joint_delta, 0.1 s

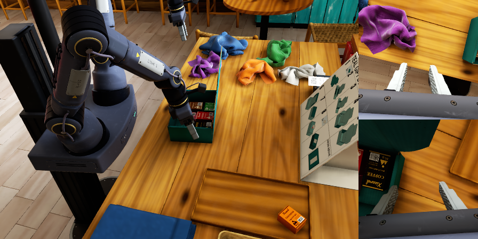R joints -12 32 11 118 -58 33 52, 436 -81 122, 29 5 -96, 28 -96 4, 75. L joints -3 -1 -34 107 -14 55 -27, 353 435 240, 18 0 -98, 0 -100 0, 40. Torso joints 525. Base. Camera 553 -869 808, -16 76 -63, 99 13 -9

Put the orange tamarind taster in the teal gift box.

R610482532477520496337503 L499499501500499501502500 B500500500
